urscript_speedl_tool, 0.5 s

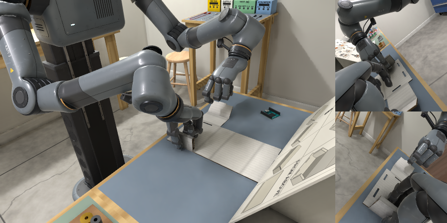R 9 400 508, 1 100 0, 65 -1 76, 19, tips 17 28 124, 25 62 124, 6 64 124, -13 41 63. L 123 369 641, -9 99 -11, 65 15 74, 26, tips 18 -17 109, 27 -76 109, 6 -44 75, -13 -40 67. Base. Camera 418, -4 52 85, 100 8 0

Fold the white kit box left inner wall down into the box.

speedl(in_tool([0.000, 0.000, 0.000, 0.00, 0.00, 0.00]), a=5) # right
rq_move(206) # right
set_thumb([0.000, 0.000, 0.000]) # right
set_index([0.000, 0.000, 0.000]) # right
set_middle([0.000, 0.003, 0.000]) # right
set_ring([0.000, -0.002, 0.006]) # right
speedl(in_tool([-0.006, 0.021, -0.033, 0.46, 0.00, 0.00]), a=5) # left
rq_move(184) # left
set_thumb([-0.002, 0.001, -0.001]) # left
set_index([0.000, 0.000, 0.000]) # left
set_middle([0.000, 0.000, 0.000]) # left
set_ring([0.000, 0.000, 0.000]) # left
set_base([0.000, 0.000, 0.000])
